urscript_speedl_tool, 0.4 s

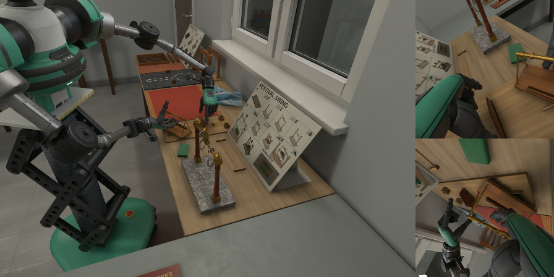R -154 550 996, 62 -45 65, 18 88 44, 96, tips 15 -28 114, 21 124 112, 4 125 112, -12 123 111, -29 118 92. L -13 628 1084, -18 98 -6, -31 0 95, 72, tips 15 12 123, 15 -106 124, 6 -44 75, -10 -40 66, -21 -39 59. Base. Camera 697, 1 58 82, 100 -1 0

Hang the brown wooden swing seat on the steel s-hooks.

speedl(in_tool([0.000, 0.000, 0.048, 0.01, 0.00, -0.01]), a=5) # right
rq_move(0) # right
set_thumb([0.000, 0.003, 0.001]) # right
set_index([0.000, -0.008, 0.009]) # right
set_middle([0.000, -0.012, 0.013]) # right
set_ring([0.000, 0.000, 0.002]) # right
set_little([0.000, 0.000, 0.000]) # right
speedl(in_tool([0.000, 0.000, 0.000, 0.00, 0.00, 0.00]), a=5) # left
rq_move(64) # left
set_thumb([0.000, 0.000, 0.000]) # left
set_index([0.000, 0.000, 0.000]) # left
set_middle([0.000, 0.000, 0.000]) # left
set_ring([0.000, 0.000, 0.000]) # left
set_little([0.000, 0.000, 0.000]) # left
set_base([0.000, 0.000, 0.000])
